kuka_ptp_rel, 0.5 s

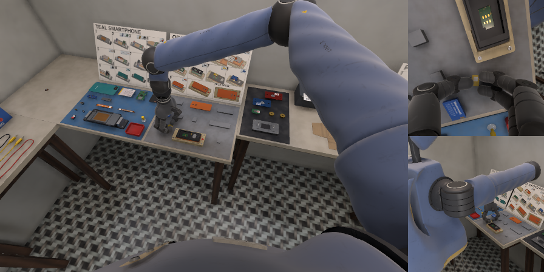R joints 89 6 -111 89 -68 -1 32, 726 125 805, 0 0 -100, -77 64 0, 8, tips 0 -17 159, 15 14 160, -15 14 160. Torso joints 735. Base. Head -4 54. Camera 130 -7 1541, 58 -4 -81, -6 -100 0

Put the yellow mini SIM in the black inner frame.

PTP_REL {A1 0.47, A2 0.16, A3 0.39, A4 0.48, A5 -0.44, A6 0.28, A7 0.29}
GRIP(0.0)
